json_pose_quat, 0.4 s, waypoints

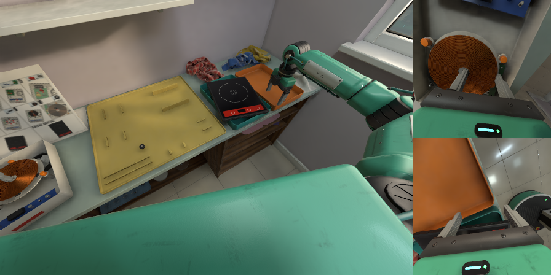R 619 -468 885, 0 0 -100, -100 -7 0, 100. L 387 687 867, 0 0 -100, -56 83 0, 65. Base. Camera 123 -13 1360, 54 -11 -83, -20 -98 0
{"right": {"position": [0.619, -0.468, 0.885], "rotation": [0.001, -0.731, 0.682, 0.001], "gripper": 0.100}, "left": {"position": [0.387, 0.687, 0.867], "rotation": [0.000, 0.292, -0.956, 0.002], "gripper": 0.065}, "base": [0.000, 0.000, 0.000]}

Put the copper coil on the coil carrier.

{"right": {"position": [0.619, -0.469, 0.886]}, "left": {"rotation": [0.001, 0.292, -0.956, 0.002], "gripper": 0.080}}
